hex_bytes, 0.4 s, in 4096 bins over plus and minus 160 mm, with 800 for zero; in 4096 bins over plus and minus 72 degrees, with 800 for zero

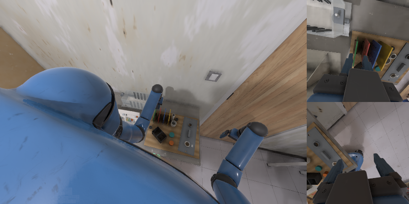R 516 720 181, 0 100 0, 79 0 -62, 94. L 27 750 476, 0 100 1, 97 1 -24, 31. Base. Head 38 55. Camera 936, 0 82 57, 100 0 0

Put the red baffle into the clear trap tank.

8008008008008008000007159848D08047F07FFBCF800800800800800
